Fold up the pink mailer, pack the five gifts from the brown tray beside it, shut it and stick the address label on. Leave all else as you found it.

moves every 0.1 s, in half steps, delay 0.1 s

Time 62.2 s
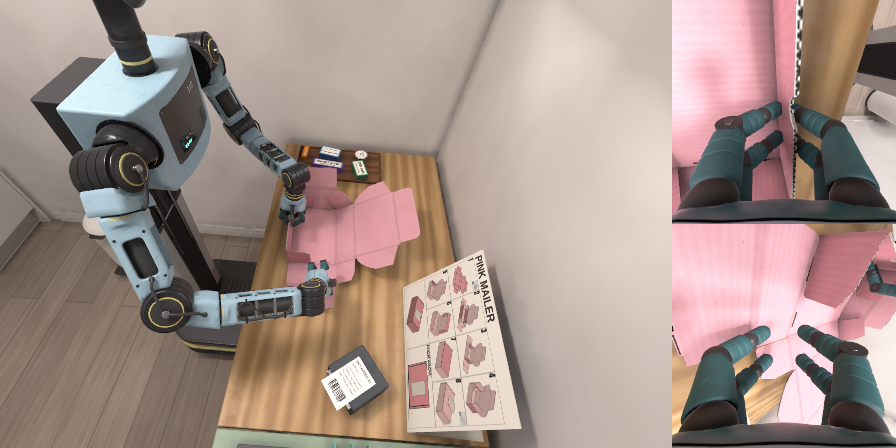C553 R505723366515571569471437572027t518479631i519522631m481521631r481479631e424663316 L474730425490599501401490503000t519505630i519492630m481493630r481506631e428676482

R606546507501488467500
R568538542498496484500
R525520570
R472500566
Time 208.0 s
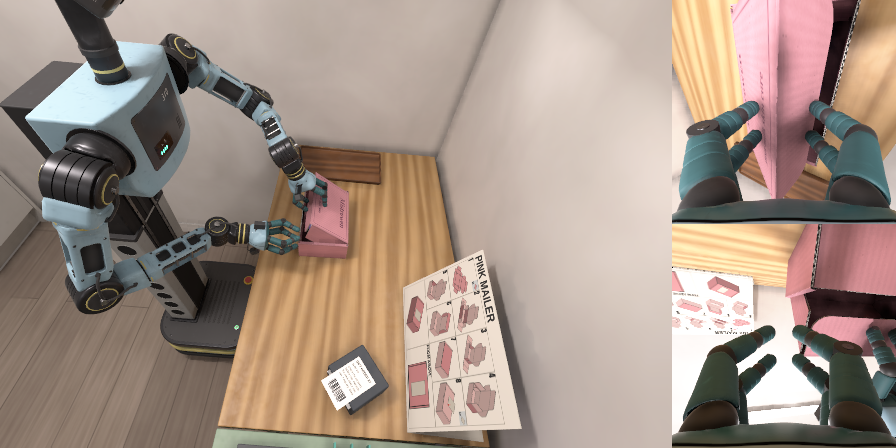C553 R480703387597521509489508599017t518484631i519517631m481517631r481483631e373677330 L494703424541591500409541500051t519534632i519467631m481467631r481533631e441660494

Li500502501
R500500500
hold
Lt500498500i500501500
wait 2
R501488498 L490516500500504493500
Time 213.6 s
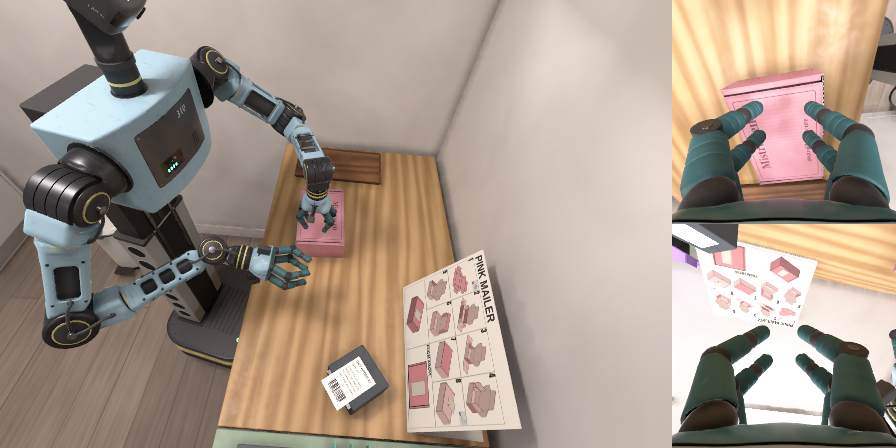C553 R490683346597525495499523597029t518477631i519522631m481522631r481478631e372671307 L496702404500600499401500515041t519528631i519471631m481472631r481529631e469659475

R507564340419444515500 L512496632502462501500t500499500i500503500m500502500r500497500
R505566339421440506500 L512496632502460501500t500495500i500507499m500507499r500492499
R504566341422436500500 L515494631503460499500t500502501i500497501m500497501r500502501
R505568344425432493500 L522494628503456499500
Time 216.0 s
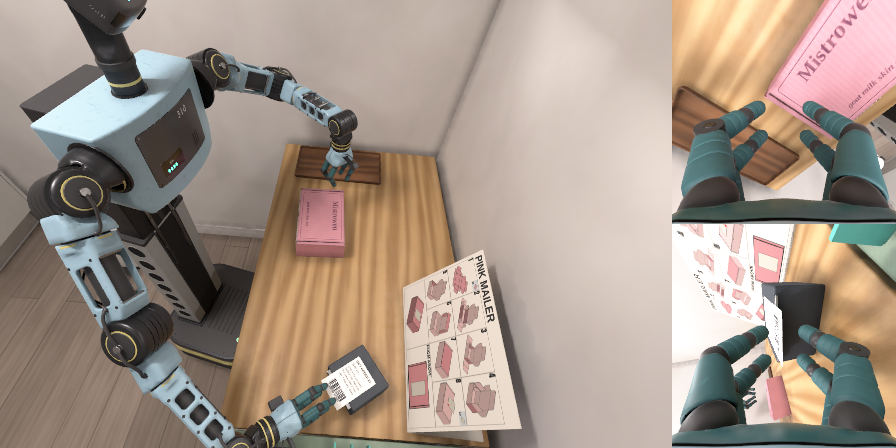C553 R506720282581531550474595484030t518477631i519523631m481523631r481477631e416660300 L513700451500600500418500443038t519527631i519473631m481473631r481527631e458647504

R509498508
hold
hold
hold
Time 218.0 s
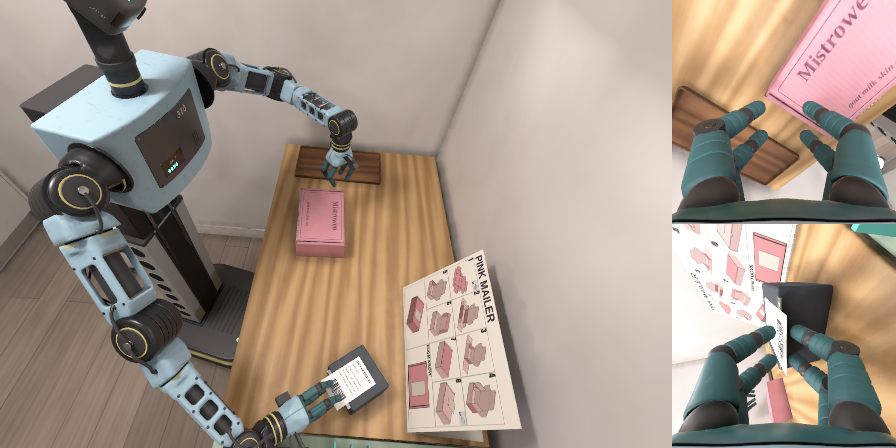C553 R509720284581531550474595484012t518485631i519513631m481512631r481485631e419659301 L513700451500600500418500443038t519527631i519473631m481473631r481527631e458647504

Rt500504500i500495500m500494500r500504500
R496496502t500504500i500495500m500494500r500504500
R489486498t500504500i500495500r500504500
R483474493t500504500i500495500r500504500
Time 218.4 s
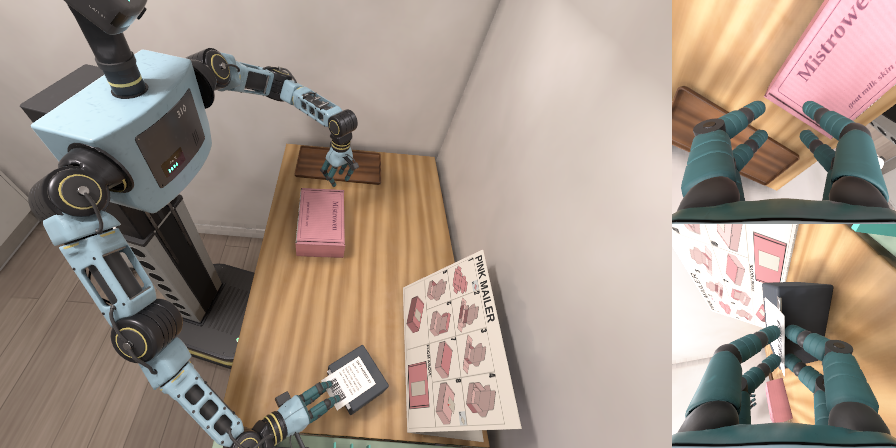C553 R509720284581531550473595484003t518489631i519508631m481506631r481489631e418659301 L513700451500600500418500443038t519527631i519473631m481473631r481527631e458647504

R473462486t500504500r500499500
R464454482t500501500i500499500m500498499r500501500
R459448479t500502499i500495497m500493497r500505498
R459446482t500506497i500489495m500489495r500511496
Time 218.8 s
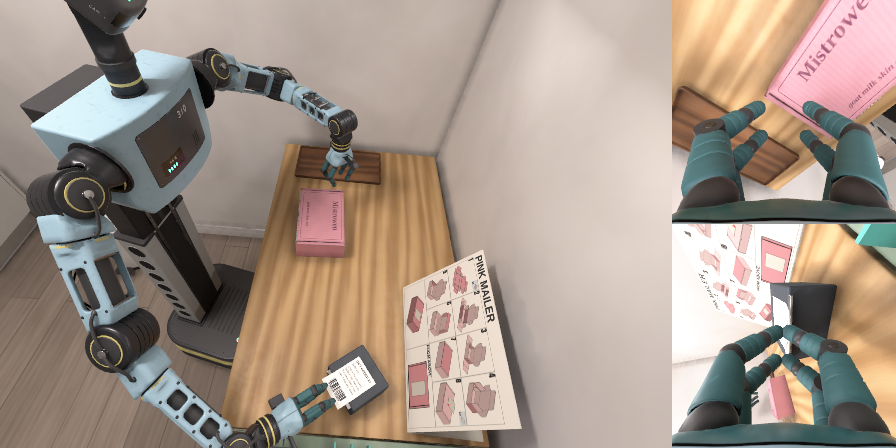C553 R505714282581532549473595484000t518492631i519505631m481505631r481490631e408662297 L513700451500600500418500443038t519527631i519473631m481473631r481527631e458647504

R462444481501500498500t500508496i500486493m500487493r500514494
R465444491i500487494
R474456538501506498500
R483468592501510498500
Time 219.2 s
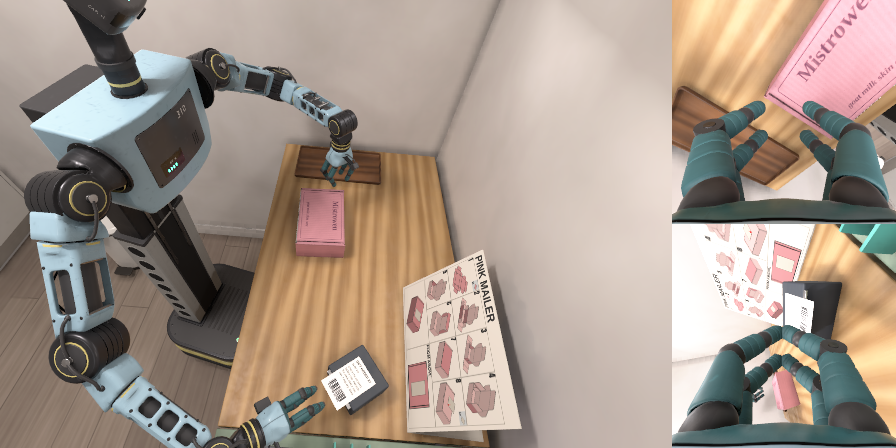C553 R499705279581531549473595484000t518493630i519504631m481503631r481492631e396660292 L513700451500600500418500443038t519527631i519473631m481473631r481527631e458647504

R488478639501514498500
R488480656501516498500
R490482660501516498500
R491482659501516498500
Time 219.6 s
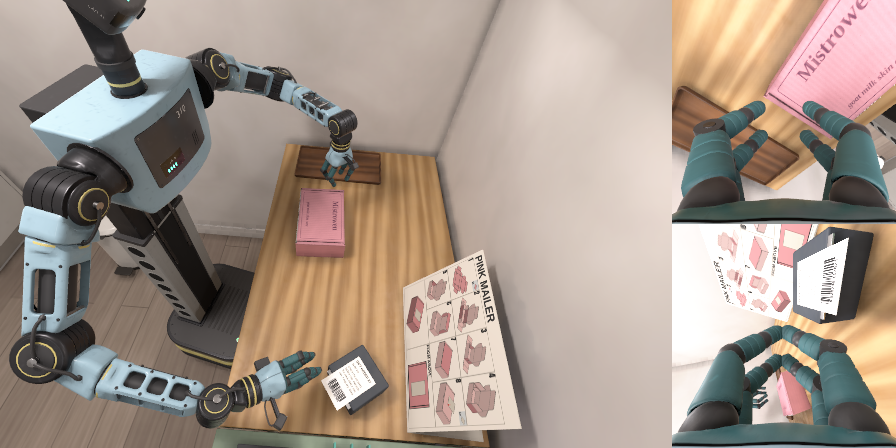C553 R497701303586532541471595486000t518493630i519504631m481503631r481492631e378659292 L513700451500600500418500443038t519527631i519473631m481473631r481527631e458647504

R493482660501516498500
R493480662502516497500
R491480659502518497500e563450453
R489482652501518498500e572476476
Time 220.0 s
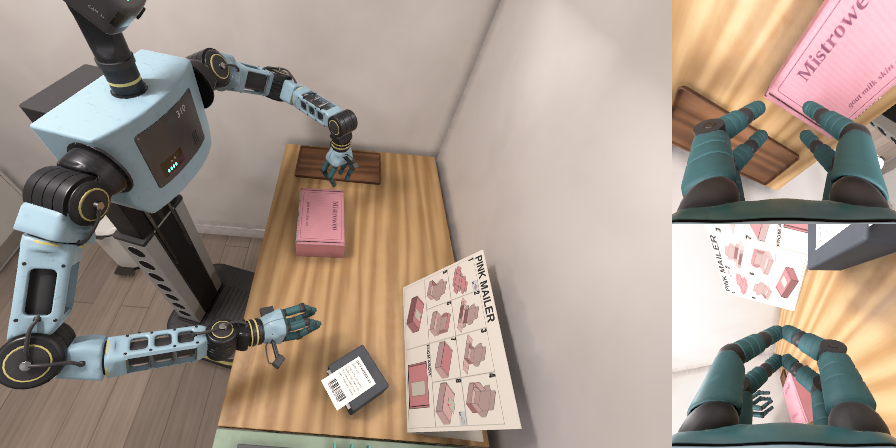C553 R497699326589531534471595489000t518493630i519504631m481503631r481492631e378655288 L513700451500600500418500443038t519527631i519473631m481473631r481527631e458647504

R486488648499518502500
R487490651498516503500
R488490656499516502500
R490492657499516502500
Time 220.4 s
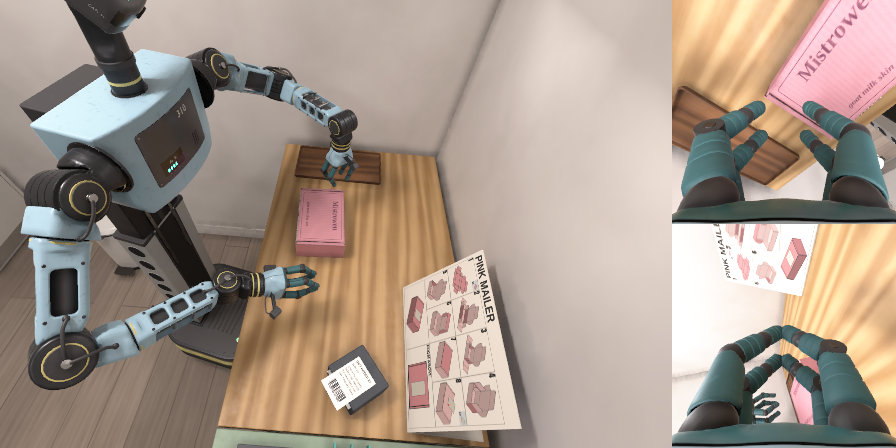C553 R495696354592530523471595493000t518493630i519504631m481503631r481492631e391658290 L513700451500600500418500443038t519527631i519473631m481473631r481527631e458647504

R491496659500516500500
R492498657500516500500
R492500657500516500500
R492502657500518500500
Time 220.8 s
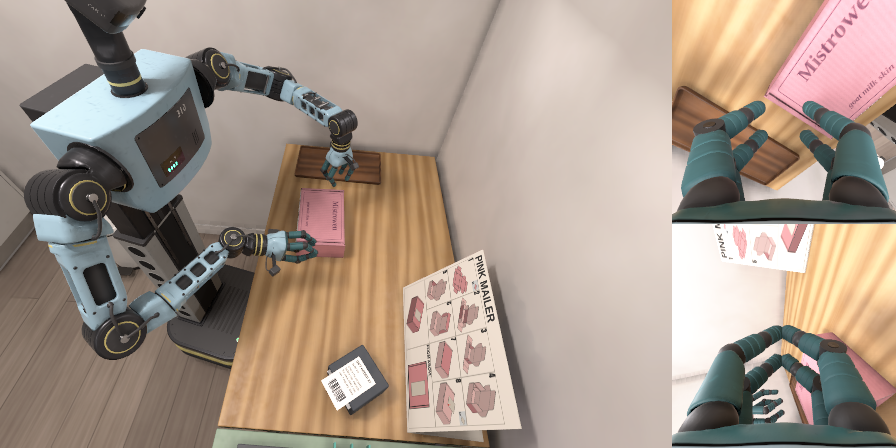C553 R494696377594530515470595495000t518493630i519504631m481503631r481492631e397670303 L513700451500600500418500443038t519527631i519473631m481473631r481527631e458647504

R490504657500518500500
R490502657500518500500
R490502657500516500500
R491500649500516500500
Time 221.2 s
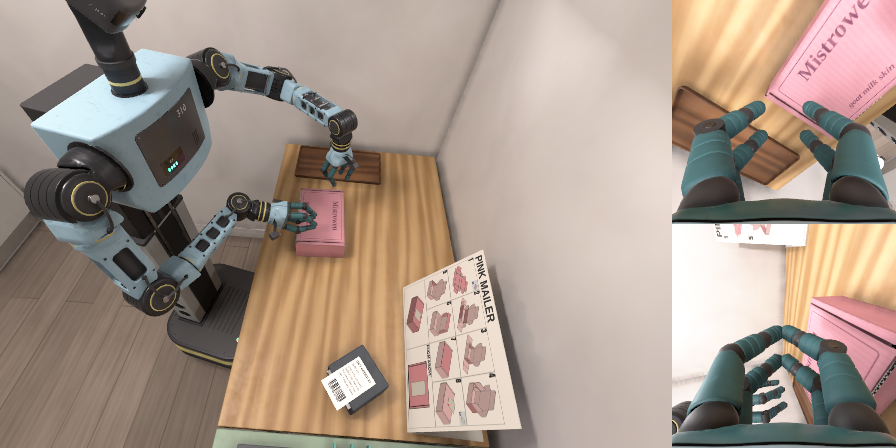C553 R493697406595531503469595498000t518493630i519504631m481503631r481492631e404681336 L513700451500600500418500443038t519527631i519473631m481473631r481527631e458647504

R491500605
R493498556
hold
hold
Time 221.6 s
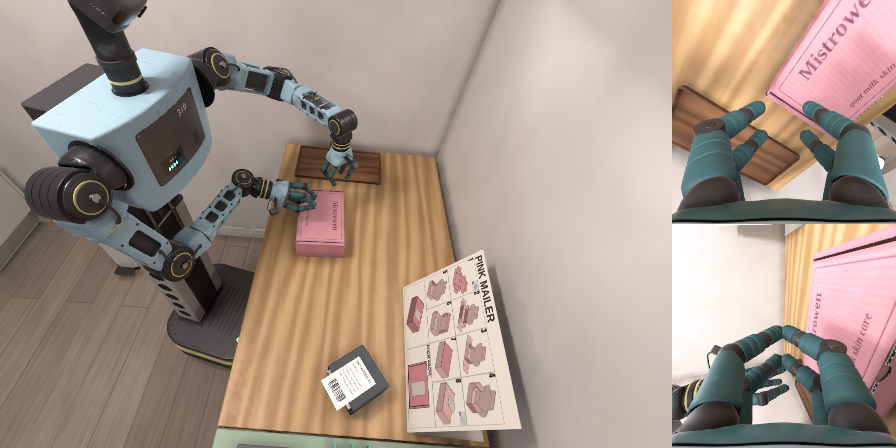C553 R492697420595531499469595500000t518493630i519504631m481503631r481492631e406680350 L513700452500600500418500443038t519527631i519473631m481473631r481527631e458647504

hold
hold
hold
hold
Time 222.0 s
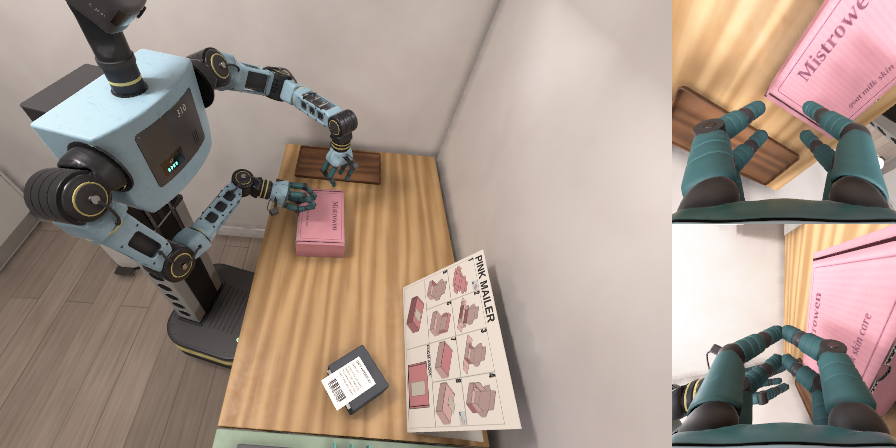C553 R492697419595531499469595500000t518493630i519504631m481503631r481492631e406680351 L513700451500600500418500443038t519527631i519473631m481473631r481527631e458647504

R499502497
hold
hold
hold
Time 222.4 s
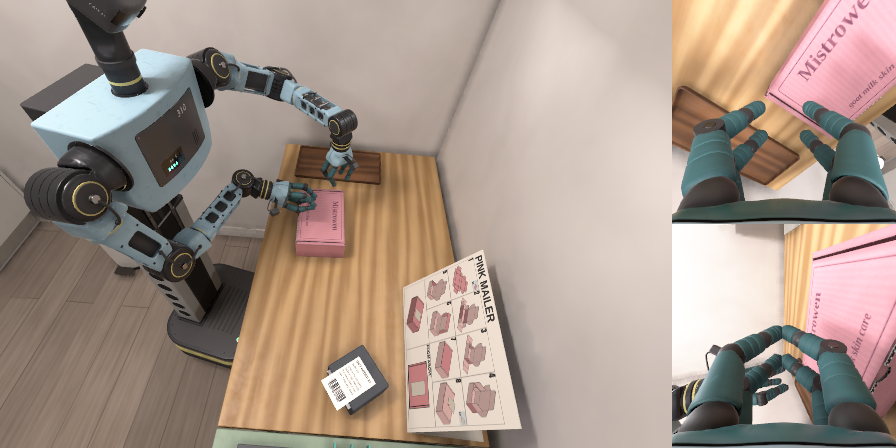C553 R492698419595531499469595500000t518493630i519504631m481503631r481492631e406680351 L513700451500600500418500443038t519527631i519473631m481473631r481527631e458647504

hold
R497500444500494500500t500506498i500490495m500491495r500510496
R497502391502488501500t500498499i500501498m500501498r500501498
R499502345502484501500t500489500i500513500m500514500r500491500
R499502330500482500500t500487501i500517501m500517501r500487501
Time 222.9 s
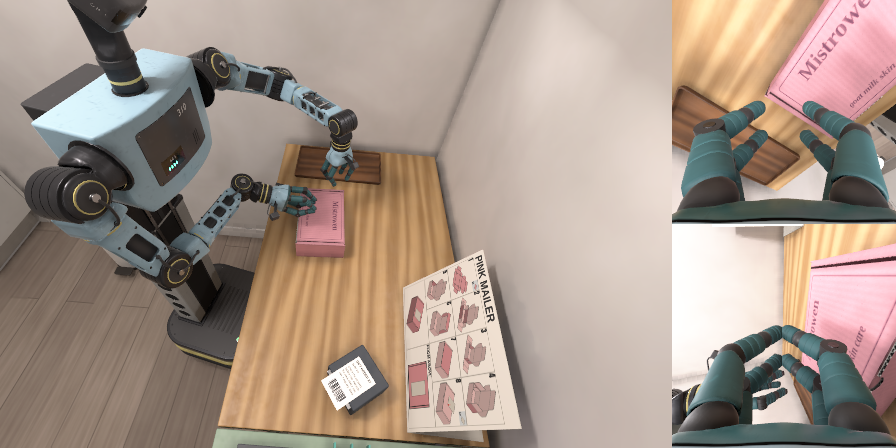C553 R492698413595531502469595499000t518492631i519504631m481504631r481492630e405681343 L513700452500600500418500443038t519527631i519473631m481473631r481527631e458647504

R499502327500484500500t500489501m500515501
R499502330500484500500
R500500333500484500500i500503500r500497500
R500500333500482500500
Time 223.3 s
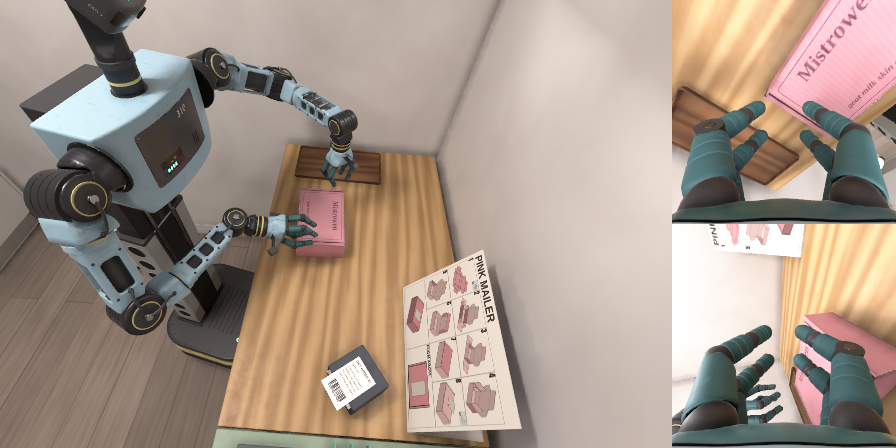C553 R492699385594532512468595496025t518479631i519520631m481520631r481480631e399676315 L513700451500600500418500443038t519527631i519473631m481473631r481527631e458647504

R499502330500482500500
R499504330500482500500
R499512330499482502500
R499516337500484500500
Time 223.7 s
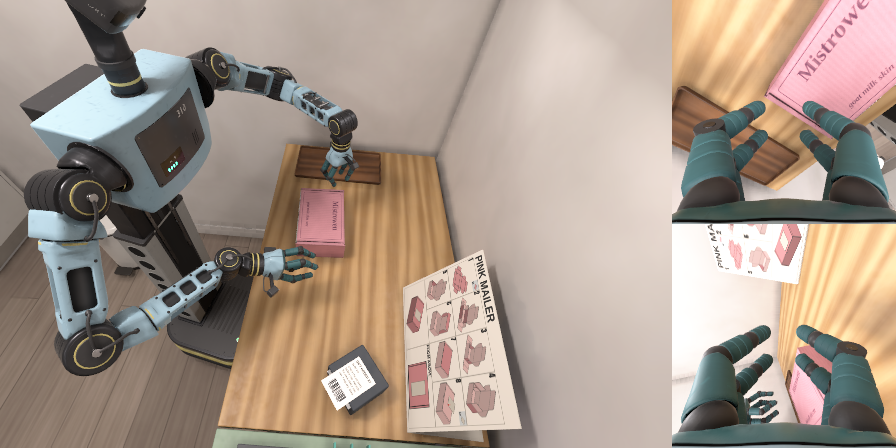C553 R493699358592532522469595493026t518479631i519521631m481521631r481479631e391661293 L513700451500600500418500443038t519527631i519473631m481473631r481527631e458647504

R499520356498486499500
R499518384500486500500
R500520403499488502500
R500524393498488503500e432578575
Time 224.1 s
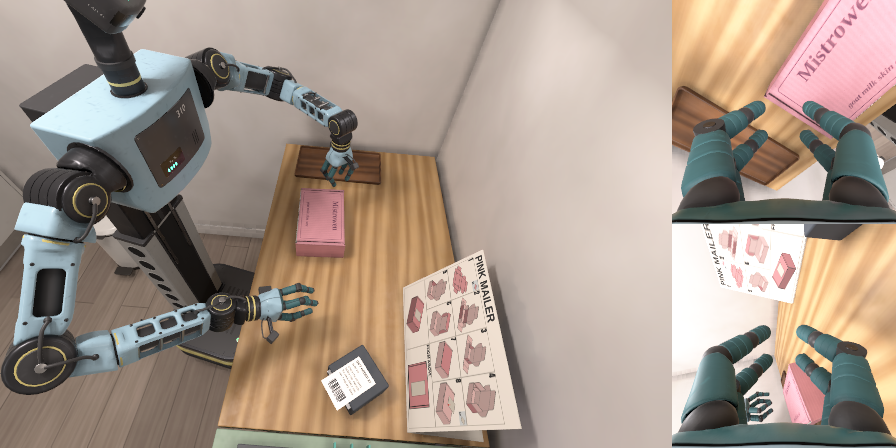C553 R493702334590532530470595490026t518479631i519521631m481521631r481479631e382652285 L513700451500600500418500443038t519527631i519473631m481473631r481527631e458647504

R495534368498488503500e448588588
R492538342499488502500
R493534333500486500500
R500532333501484498500
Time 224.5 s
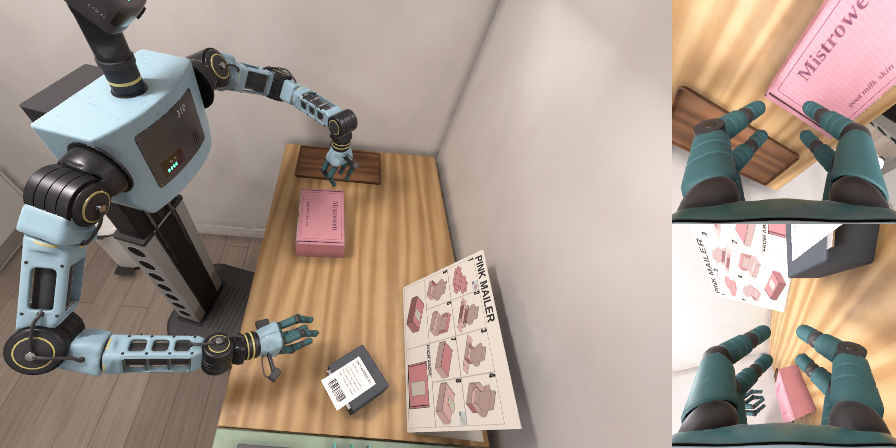C553 R493707314586535537468594486026t518479631i519521631m481521631r481479631e373663297 L513700451500600500418500443038t519527631i519473631m481473631r481527631e458647504

R503530335498484499500
R515534358499486497500
R532538393501488496500
R550540437502490494500
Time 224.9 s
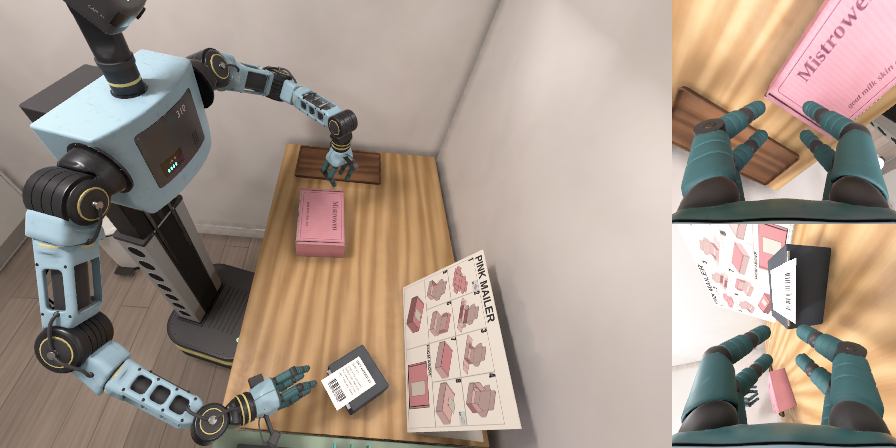C553 R494714284582533546471594484026t518479631i519521631m481521631r481479631e392666297 L513700451500600500418500443038t519527631i519473631m481473631r481527631e458647504

R558530482
R561518513
R559508528
R550502529
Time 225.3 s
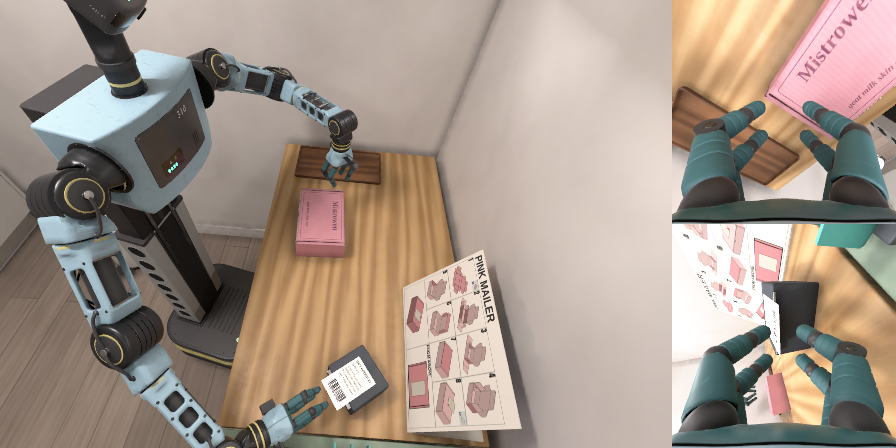C553 R502720280582530549474595485026t518479631i519521631m481521631r481479631e410662299 L513700451500600500418500443038t519527631i519473631m481473631r481527631e458647504

R534500521
hold
R506498502500500500500
hold
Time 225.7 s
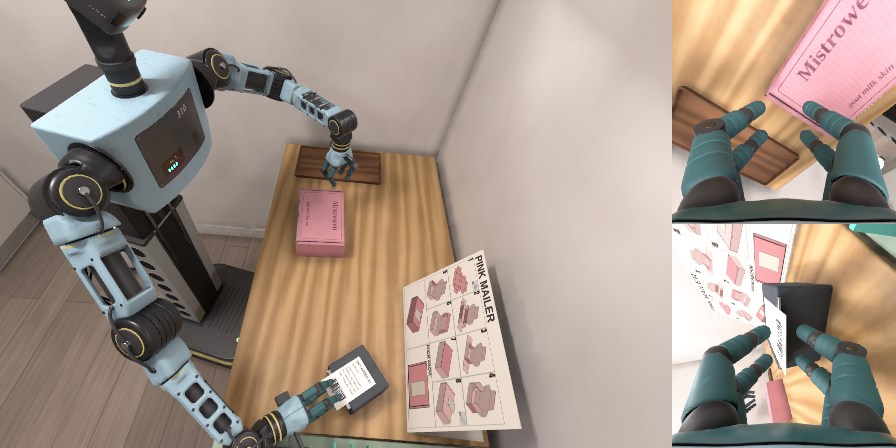C553 R509720284581531549474595484026t518479631i519521631m481521631r481479631e418660301 L513700451500600500418500443038t519527631i519473631m481473631r481527631e457647504

hold
hold
hold
hold
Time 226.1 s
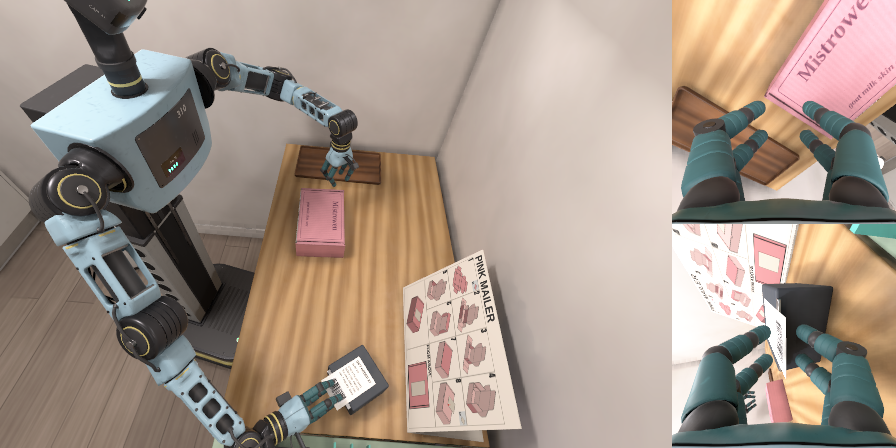C553 R509720284581531549474595484026t518479631i519521631m481521631r481479631e421659302 L513700451500600500418500443038t519527631i519473631m481473631r481527631e458647504

hold
Rt500505500i500494500m500495500r500505500
hold
Rt500505500m500495500r500505500
Rt500505500i500494500m500495500r500505500
Rt500505500i500494500m500495500r500505500
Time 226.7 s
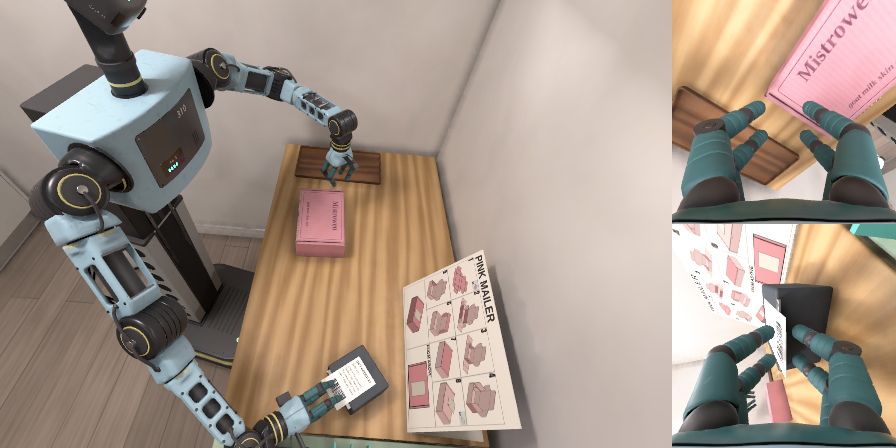C553 R509720284581531549474595484016t518484631i519515631m481517631r481484631e421659302 L513700451500600500418500443038t519527631i519473631m481473631r481527631e458647504

Rt500505500i500494500m500495500r500505500
Rt500505500i500494500m500495500r500505500
Rt500505500i500494500m500495500r500505500
Rt500505500i500495500m500495500r500505500
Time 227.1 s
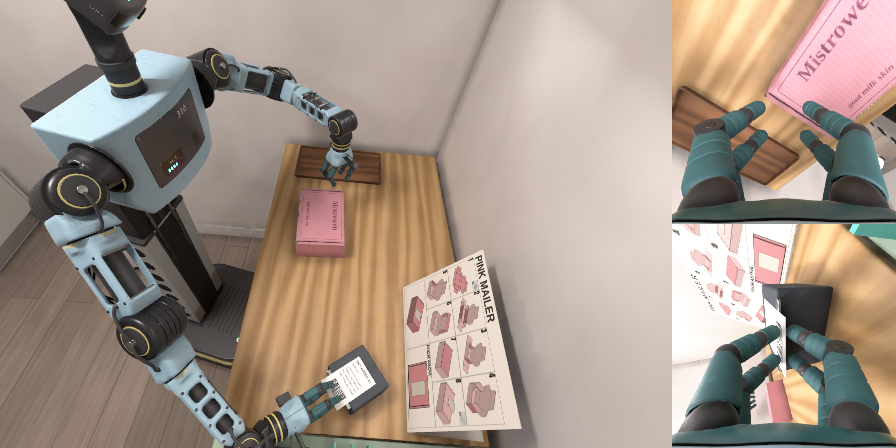C553 R509720284581531549474595484004t518489631i519509631m481512631r481489631e421659302 L513700451500600500418500443038t519527631i519473631m481473631r481527631e458647504

Rt500501500m500495500r500505500
Rt500502499i500497499m500498499r500502499
Rt500505498i500492496m500494497r500506497
R498498503t500508496i500487493m500490495r500511494
Rt500509496i500486493m500489495r500513494
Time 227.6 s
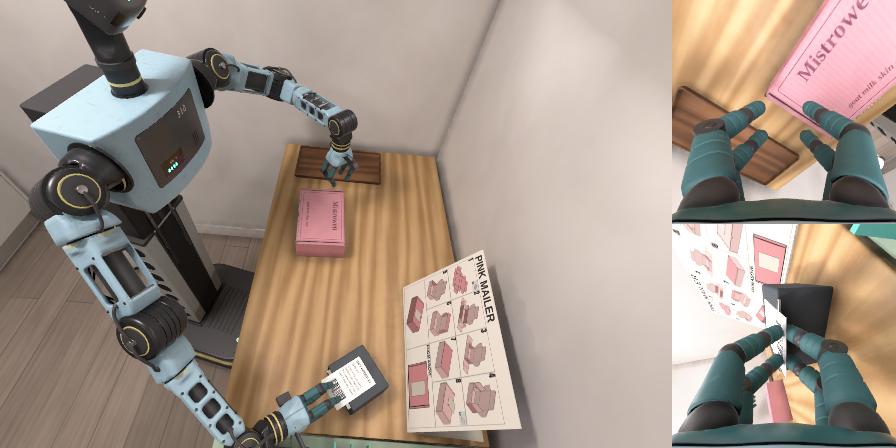C553 R509720284581531549474595484000t518492631i519506631m481506631r481492631e421659302 L513700451500600500418500443038t519527631i519473631m481473631r481527631e458647504

Rm500490495r500512494
hold
hold
R491492499
R485480494
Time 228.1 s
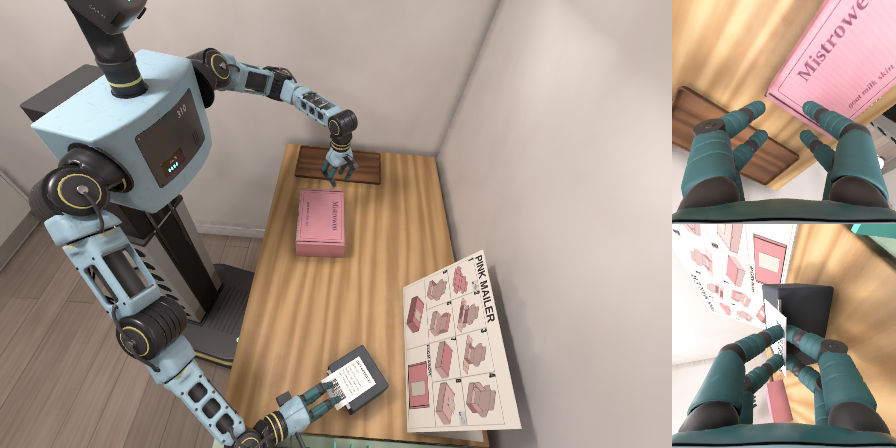C553 R509720284581531549474595484000t518493631i519505631m481506630r481493631e420659302 L513700451500600500418500443038t519527631i519473631m481473631r481527631e458647504

R473468489
R462456481
R456448480
R456444480
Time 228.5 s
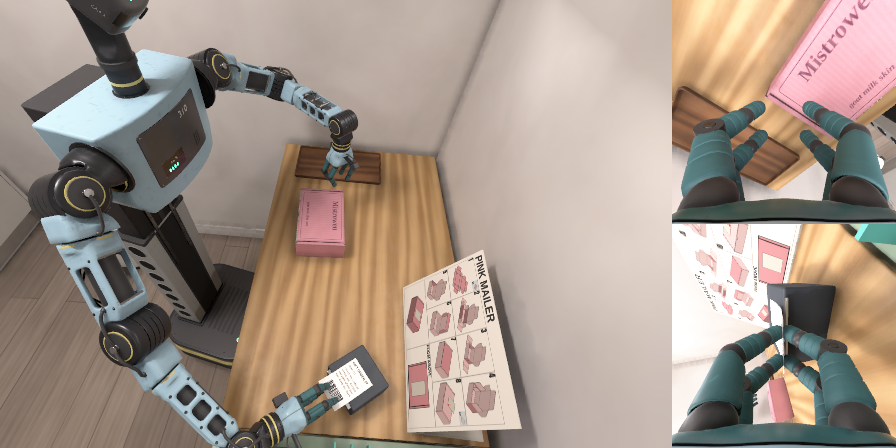C553 R506716282581531549473595484000t518493631i519504631m481505630r481493630e410663299 L513700451500600500418500443038t519527631i519473631m481473631r481527631e457647504

R460444480
R464444482
R473454486
R481470492
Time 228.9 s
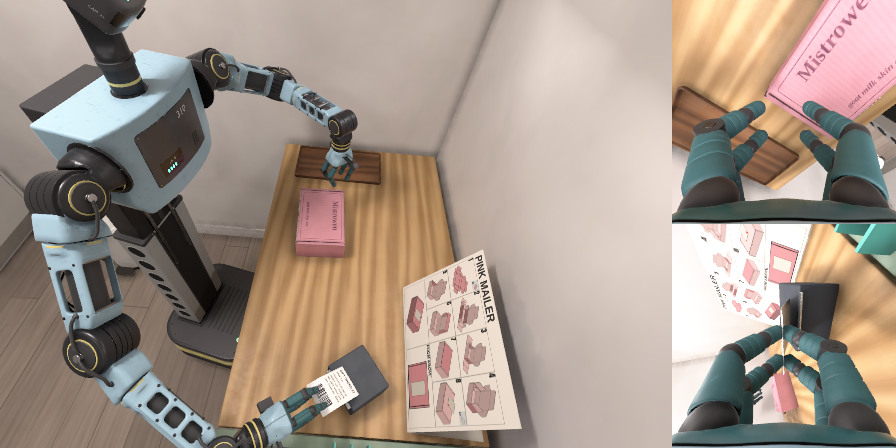C553 R500707279581531549473595484000t518493631i519504631m481505630r481493630e398662295 L513700451500600500418500443038t519527631i519473631m481473631r481527631e458647504

hold
hold
hold
hold
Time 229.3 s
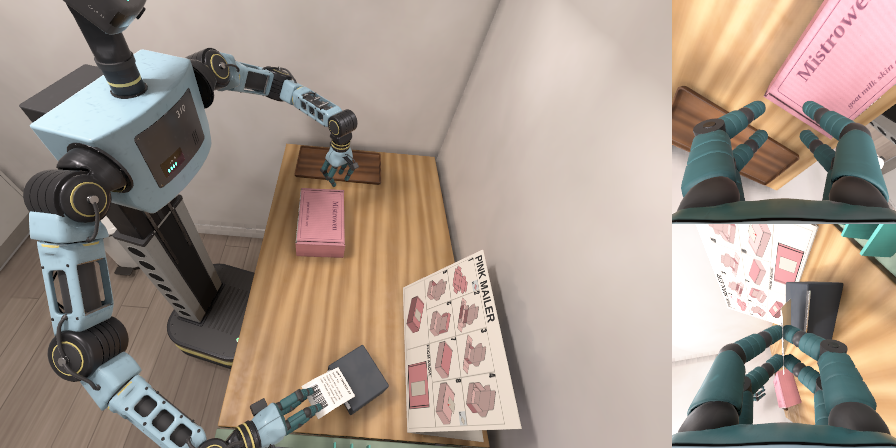C553 R498704277581531549474595484000t518493631i519504631m481505630r481493630e394661293 L513700451500600500418500443038t519527631i519473631m481473631r481527631e458647504

Rm500492496
hold
R498498503
hold
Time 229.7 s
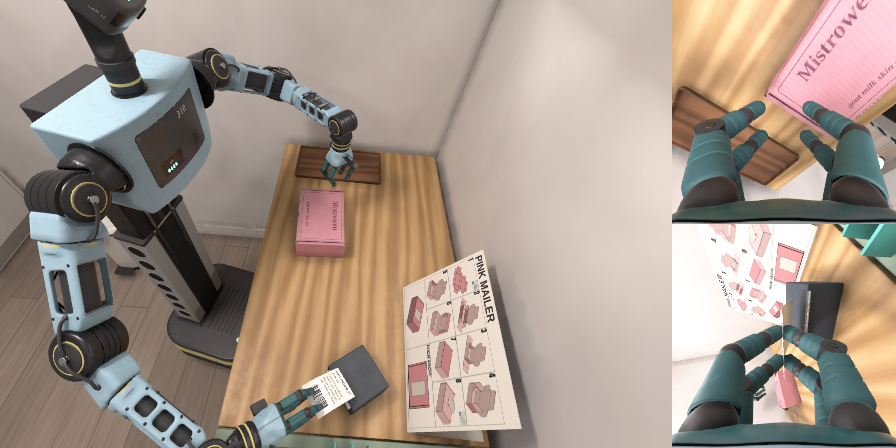C553 R498704277581531549474595484000t518493631i519504631m481505630r481493630e394661293 L513700451500600500418500443038t519527631i519473631m481473631r481527631e458647504

hold
hold
R496484548500506500500
R494470598500512500500
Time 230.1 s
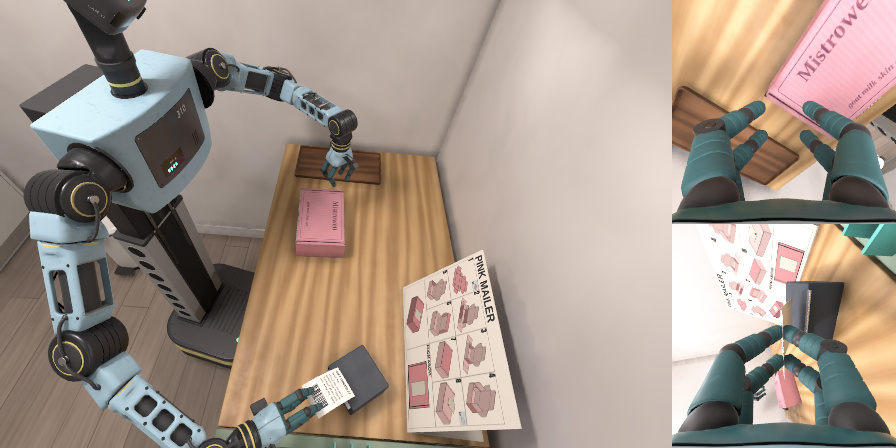C553 R498704278581531549474595484000t518493631i519504631m481506630r481493630e394661293 L513700451500600500418500443038t519527631i519473631m481473631r481527631e458647504

R491462641500514500500
R490464657501516498500
R490474660501516498500
R492484657501516498500
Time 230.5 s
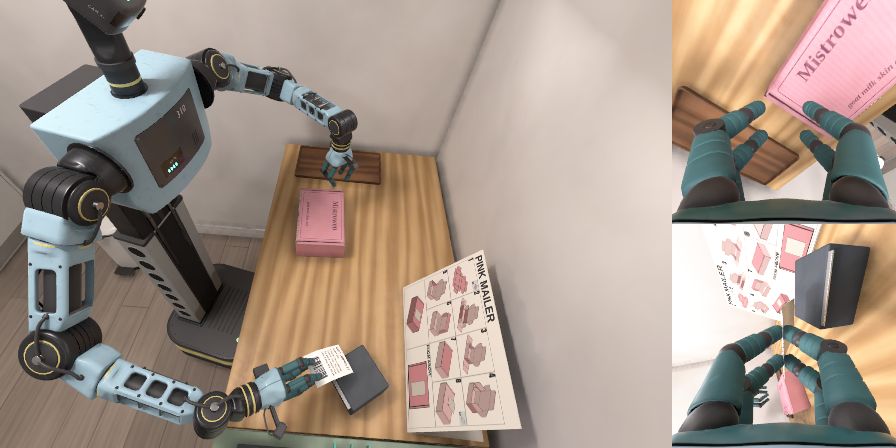C553 R497699295585532543472595485000t518493631i519504631m481506630r481493630e380662294 L513700451500600500418500443038t519527631i519473631m481473631r481527631e458647504

R493490628501512498500
R492492596501510498500
R494492573501506498500e516468470
R497490568502504497500e542442449
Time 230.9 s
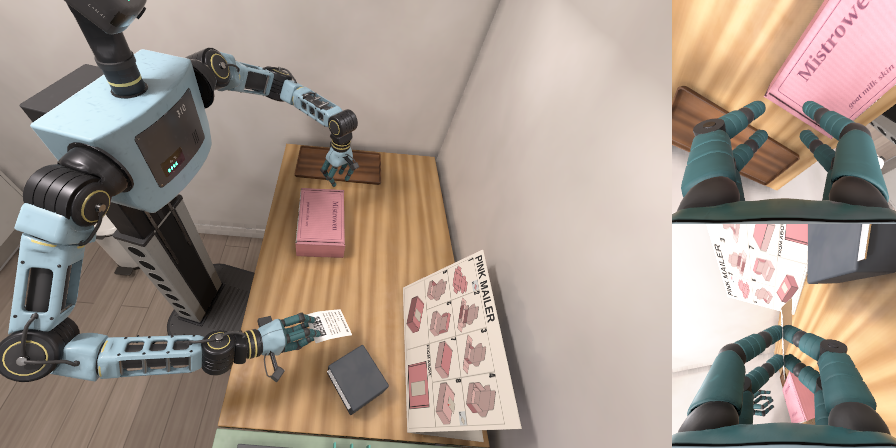C553 R496697318588532535471595488000t518493631i519504631m481506630r481494630e375658291 L513700451500600500418500443038t519527631i519473631m481473631r481527631e458647504

R496492563502504497500e559432446
R495494574501508498500e568440454
R490496600499514502500
R489498630498516503500r500510496
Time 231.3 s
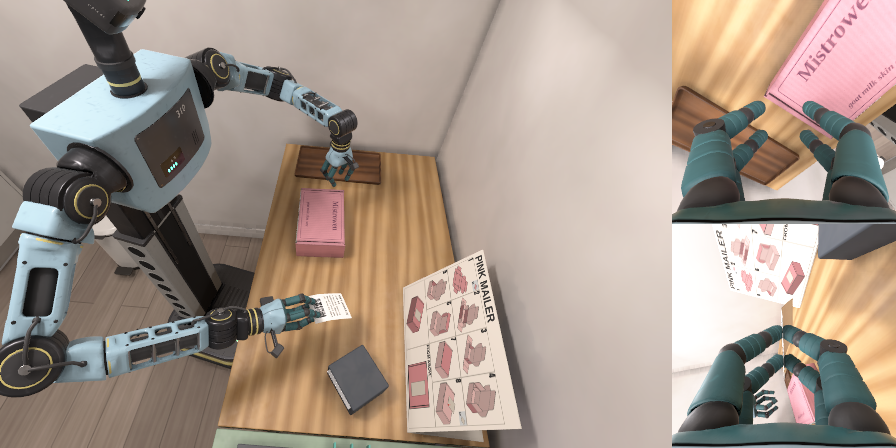C553 R496696329590529533473596490000t518493631i519504631m481506630r481494630e383648283 L513700451500600500418500443038t519527631i519473631m481473631r481527631e458647504

R486500648498516503500
R488500656498516503500
R488500659499516502500
R490500660499516502500
